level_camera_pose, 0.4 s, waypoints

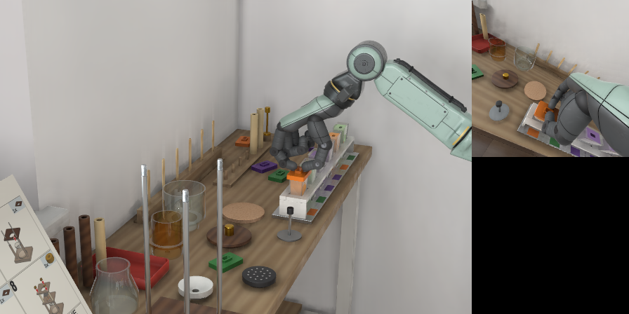R 134 590 1480, -1 99 -16, -91 6 42, 2, tips 22 40 129, 25 68 131, 8 54 78, -13 51 69. Base. Camera 681, 0 35 94, 100 -1 0
R534647620499599484409506542002t500500500i500500500m500500500r500500500 B500500500

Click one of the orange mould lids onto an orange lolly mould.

R534648620499599484409506542000t500505498i501496498
